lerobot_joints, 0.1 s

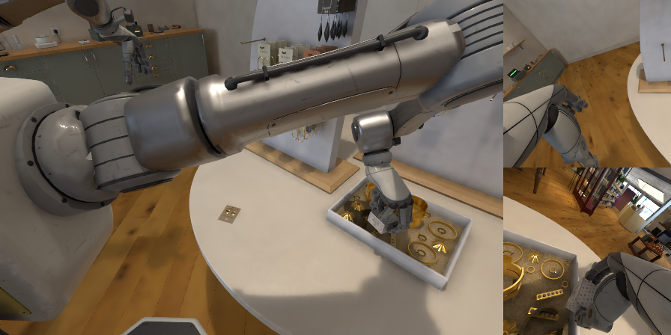R joints 57 107 -99 88 -87 83 -28, 268 -704 105, -1 1 -100, -94 -34 0, 45, tips 14 21 134, 26 81 135, 7 82 135, -11 47 60. L joints 96 39 -59 96 -112 97 -107, 597 -15 393, 0 0 -100, -100 0 0, 104, tips 9 10 133, 25 -112 135, 6 -113 135, -11 -113 131. Torso joints 679. Camera -167 -401 584, 81 6 -59, 4 -100 -4
{"right_j1.pos": 56.6, "right_j2.pos": 106.6, "right_j3.pos": -98.7, "right_j4.pos": 87.7, "right_j5.pos": -87.0, "right_j6.pos": 82.8, "right_j7.pos": -28.2, "right_grip.pos": 43, "right_thumb_x.pos": 13.7, "right_thumb_y.pos": 20.5, "right_thumb_z.pos": 133.7, "right_index_x.pos": 26.0, "right_index_y.pos": 81.2, "right_index_z.pos": 135.0, "right_middle_x.pos": 7.1, "right_middle_y.pos": 82.0, "right_middle_z.pos": 135.2, "right_ring_x.pos": -10.7, "right_ring_y.pos": 46.9, "right_ring_z.pos": 60.3, "left_j1.pos": 96.4, "left_j2.pos": 39.4, "left_j3.pos": -58.6, "left_j4.pos": 96.5, "left_j5.pos": -112.3, "left_j6.pos": 96.8, "left_j7.pos": -106.8, "left_grip.pos": 100, "left_thumb_x.pos": 8.8, "left_thumb_y.pos": 9.9, "left_thumb_z.pos": 133.1, "left_index_x.pos": 24.9, "left_index_y.pos": -112.5, "left_index_z.pos": 134.8, "left_middle_x.pos": 6.5, "left_middle_y.pos": -112.6, "left_middle_z.pos": 135.3, "left_ring_x.pos": -11.4, "left_ring_y.pos": -113.2, "left_ring_z.pos": 131.3, "t1.pos": 678.9}

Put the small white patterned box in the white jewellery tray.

{"right_j1.pos": 53.9, "right_j2.pos": 107.0, "right_j3.pos": -99.3, "right_j4.pos": 79.7, "right_j5.pos": -86.2, "right_j6.pos": 79.5, "right_j7.pos": -37.0, "right_grip.pos": 29, "right_thumb_x.pos": 13.7, "right_thumb_y.pos": 34.0, "right_thumb_z.pos": 131.7, "right_index_x.pos": 25.3, "right_index_y.pos": 73.7, "right_index_z.pos": 133.9, "right_middle_x.pos": 6.1, "right_middle_y.pos": 75.3, "right_middle_z.pos": 133.9, "right_ring_x.pos": -10.7, "right_ring_y.pos": 47.0, "right_ring_z.pos": 60.3, "left_j1.pos": 96.4, "left_j2.pos": 39.4, "left_j3.pos": -58.7, "left_j4.pos": 96.4, "left_j5.pos": -112.3, "left_j6.pos": 96.8, "left_j7.pos": -106.9, "left_grip.pos": 100, "left_thumb_x.pos": 8.8, "left_thumb_y.pos": 9.9, "left_thumb_z.pos": 133.1, "left_index_x.pos": 24.9, "left_index_y.pos": -112.5, "left_index_z.pos": 134.8, "left_middle_x.pos": 6.5, "left_middle_y.pos": -112.6, "left_middle_z.pos": 135.3, "left_ring_x.pos": -11.4, "left_ring_y.pos": -113.2, "left_ring_z.pos": 131.3, "t1.pos": 678.9}
